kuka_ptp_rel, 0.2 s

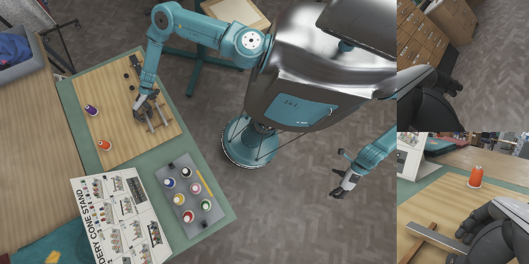R joints 82 106 -140 83 59 22 76, 239 -644 31, 36 35 -87, 69 -72 0, 26, tips 16 28 123, 21 68 125, 4 70 125. L joints -32 52 -8 128 7 -48 48, 295 325 -14, 0 0 -100, -100 0 0, 96, tips 15 12 123, 21 -106 124, 4 -106 125. Torso joints 357. Base. Camera 510 -258 928, -29 -11 -95, -28 96 -3

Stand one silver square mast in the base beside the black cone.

R: PTP_REL {A1 0.06, A2 -0.07, A3 -0.14, A4 -0.08, A5 0.10, A6 0.07, A7 -0.04}
R: GRIP(32.5)
R: SET_thumb({thumb_x -1.0, thumb_y -9.6, thumb_z 2.4})
R: SET_index({index_x 0.0, index_y 5.7, index_z 1.7})
R: SET_middle({middle_x 0.0, middle_y 3.5, middle_z 1.7})
